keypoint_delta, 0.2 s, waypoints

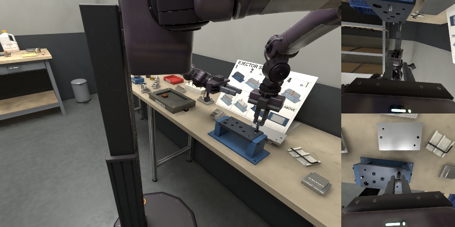R 354 374 599, 0 100 3, 74 2 -68, 16. L 279 291 702, 61 0 -79, 79 0 61, 26. Base. Camera 510, 0 49 87, 100 -1 0

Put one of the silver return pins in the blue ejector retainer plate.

R500509500511500490488499512 L500500500500500500500500500 B500500500
